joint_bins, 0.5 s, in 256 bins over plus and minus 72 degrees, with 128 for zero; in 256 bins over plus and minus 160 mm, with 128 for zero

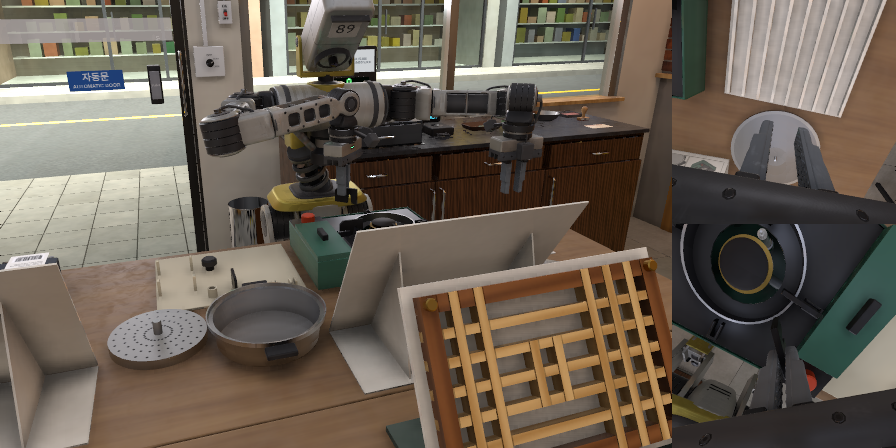R joints 90 22 -80 126 -84 98 60, 280 -34 162, 0 0 -100, 71 -70 0, 6. L joints 88 65 -77 101 92 -102 36, 432 334 174, -1 0 -100, 1 100 0, 24. Torso joints 376. Base. Camera 1477 -443 564, -89 29 -36, 31 95 -1

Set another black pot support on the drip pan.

130 112 125 122 128 125 176 11 128 128 128 128 128 128 128 55 128 128 128 128
